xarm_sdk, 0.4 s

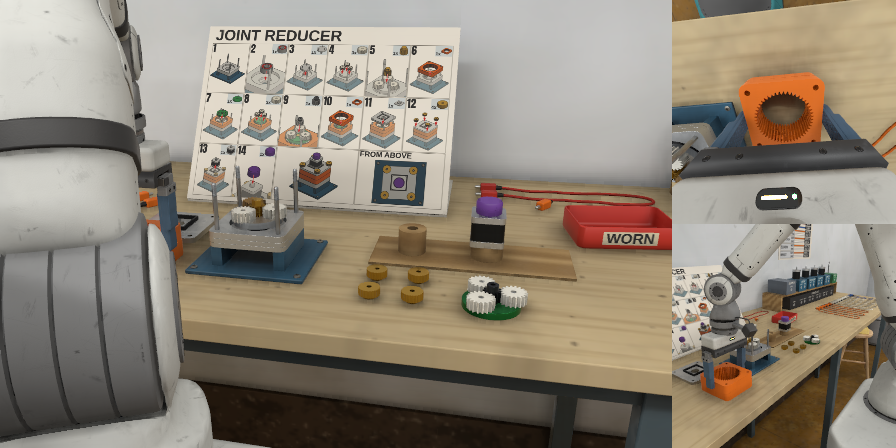R 451 202 37, 0 0 -100, 1 100 0, 97. Base. Camera -222 -220 334, 91 21 -35, 22 -97 -1
arm.set_servo_cartesian([450.6, 202.3, 36.9, 179.9, -0.2, 179.6])
arm.set_gripper_position(753)
base.move(0.0, 0.0, 0.0)

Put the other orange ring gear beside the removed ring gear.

arm.set_servo_cartesian([450.6, 202.2, 36.6, 179.9, -0.2, 179.7])
arm.set_gripper_position(836)
